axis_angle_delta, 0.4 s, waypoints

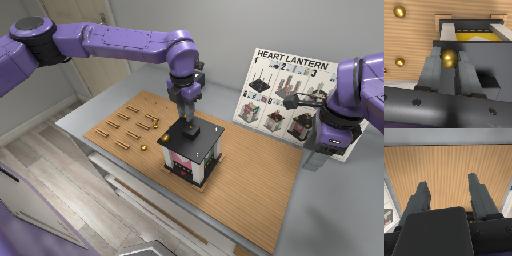R 543 -348 191, 0 0 -100, -98 -18 0, 56. L 525 12 174, 0 0 -100, -17 -99 0, 23. Base. Camera 173 -265 580, 55 41 -73, 55 -83 -5

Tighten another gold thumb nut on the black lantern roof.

right position: 0.0 0.0 0.0; rotation: 0.47 -0.07 -0.88 0.4
left position: 0.1 0.0 0.0; rotation: 0.00 0.00 -1.00 56.7; gripper: 0.0
base: 0.0 0.0 0.0
